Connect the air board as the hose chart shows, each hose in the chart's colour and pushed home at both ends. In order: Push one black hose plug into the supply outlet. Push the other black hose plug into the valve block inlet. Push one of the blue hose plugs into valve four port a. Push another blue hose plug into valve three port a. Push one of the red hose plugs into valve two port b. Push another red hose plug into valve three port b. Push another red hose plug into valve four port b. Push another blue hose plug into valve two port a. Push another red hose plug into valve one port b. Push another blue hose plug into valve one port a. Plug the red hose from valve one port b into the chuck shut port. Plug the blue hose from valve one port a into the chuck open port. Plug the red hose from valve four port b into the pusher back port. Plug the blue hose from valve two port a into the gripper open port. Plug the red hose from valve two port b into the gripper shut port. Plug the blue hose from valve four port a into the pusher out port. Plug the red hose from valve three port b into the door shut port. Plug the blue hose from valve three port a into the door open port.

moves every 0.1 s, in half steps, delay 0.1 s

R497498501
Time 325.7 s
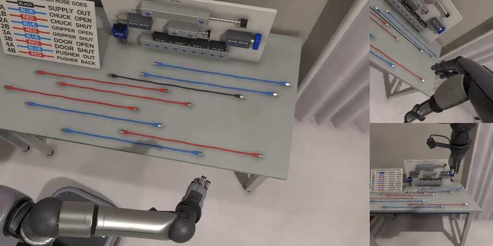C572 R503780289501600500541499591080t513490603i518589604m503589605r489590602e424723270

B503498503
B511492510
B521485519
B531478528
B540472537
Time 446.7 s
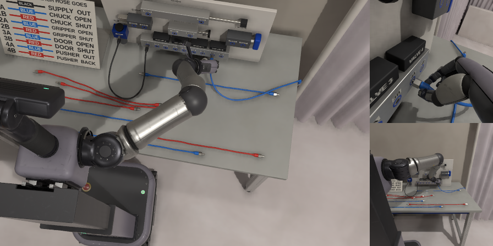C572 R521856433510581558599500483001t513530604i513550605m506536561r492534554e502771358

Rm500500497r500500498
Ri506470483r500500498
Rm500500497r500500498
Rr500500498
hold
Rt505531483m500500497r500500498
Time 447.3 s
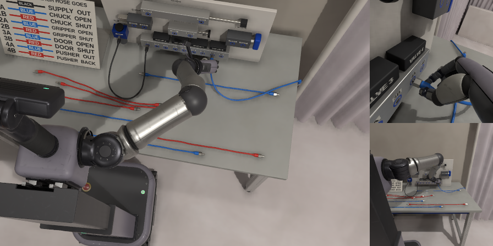C572 R521856433510581558599500483000t513531604i514550605m506536556r492534550e502771358

hold
hold
R499496497m500501499r500501499
hold
hold
Rr500501499
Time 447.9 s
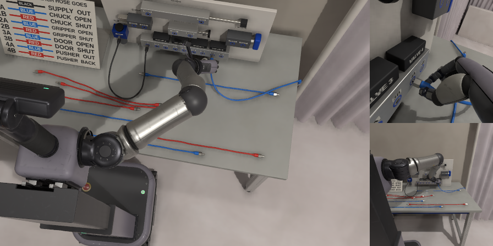C572 R521856433510581558599500483000t513531604i514550605m506537553r492536548e502771358

hold
R499498502
R499498506
R499496509
R500496512
R499496513
R499498513
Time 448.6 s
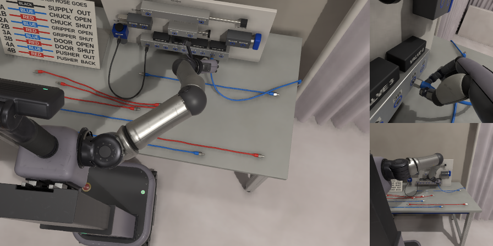C572 R522856433510581557599500483000t512531604i513550605m506537553r492536547e501771358

R498496515
R500494516
hold
R502496515
R501498517
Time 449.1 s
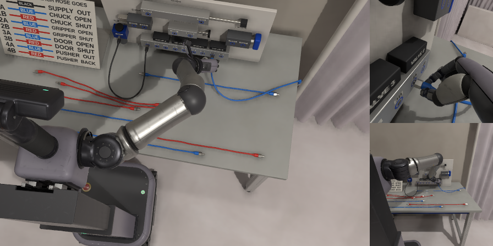C572 R522856434510581557598500483000t510531604i513550605m506537553r492536547e501771359

R500500519t509531483
R500500519
hold
R499498518
hold
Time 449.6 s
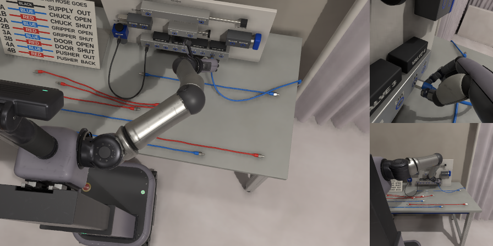C572 R522856434511581557598500482000t509532603i513550605m506537553r492536547e501771360

hold
R496498519t511531483i507470483
R493498519
R493496519
R495496516
R498496515
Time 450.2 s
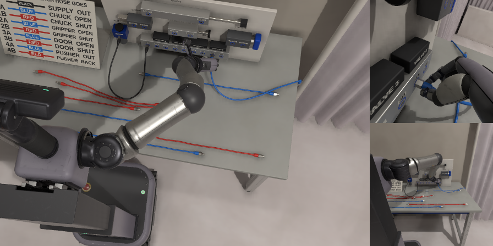C572 R522856435511581557598500482000t511532604i513550605m506537553r492536547e501771360

hold
hold
R498498515
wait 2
R498498508t511531483
R497498501t509524489i505476489
R497498498t503509497i502491497
R498498496t499499500i500501500
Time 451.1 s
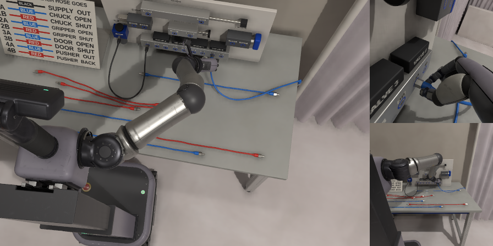C572 R522856434510581557599500483000t512531604i513551605m506537553r492536547e501771359

R498496496t499498500i500502500
R499494495t499497500i499503500
R499494495t500496500i500503500
Rt501493500i500505500m500500502r500499504
Ri500503500m500499506
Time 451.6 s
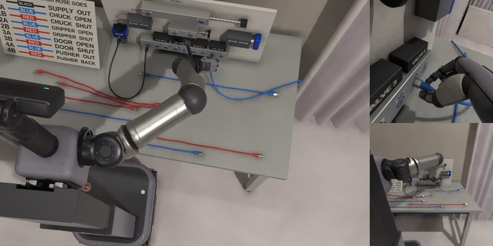C572 R521855434510581558599500483007t511527604i513555605m506537553r492536547e502770358

Ri500501500m499499507r500499505
Rm499499506r500499504
R498496496t501499500r500499504
R496482488i499500500m500500502
R493466477t501498500i500501500
